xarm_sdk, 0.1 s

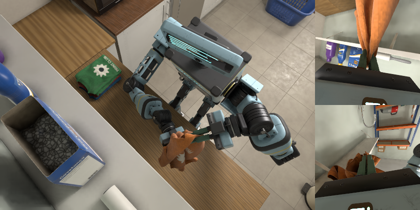R 495 235 1202, 35 93 12, -93 36 -10, 3. L 493 220 1460, 74 -52 -42, 57 82 0, 7. Base. Camera 696 253 2134, -29 -26 -92, -70 72 2
right.set_servo_cartesian([495.5, 234.8, 1201.5, -39.0, 81.3, 29.8])
right.set_gripper_position(21)
left.set_servo_cartesian([493.3, 220.0, 1459.5, 179.6, 65.2, 144.6])
left.set_gripper_position(56)
base.move(0.0, 0.0, 0.0)

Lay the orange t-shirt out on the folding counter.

right.set_servo_cartesian([490.6, 207.1, 1233.8, -62.5, 78.5, 6.2])
right.set_gripper_position(1)
left.set_servo_cartesian([493.0, 222.0, 1462.0, 179.6, 62.5, 144.6])
left.set_gripper_position(48)
